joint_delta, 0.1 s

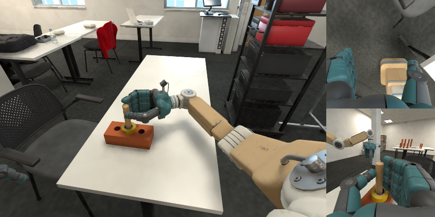R joints 34 38 54 125 -87 -1, 637 -268 158, 26 96 1, 96 -26 2, 17, tips 0 -26 179, 43 17 183, 14 17 183, -14 17 183, -43 17 183. L joints 54 16 65 18 -116 100, 651 242 55, -5 0 -100, 0 -100 0, 156, tips 0 97 180, 43 -93 183, 14 -93 183, -14 -93 183, -43 -93 183. Torso joints 393. Head -36 36. Camera 114 -53 576, 65 -47 -59, -59 -81 0

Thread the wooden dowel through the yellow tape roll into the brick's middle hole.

R502496488491495489485t500523491i500490496m500487495r500487495l500488495 E501500
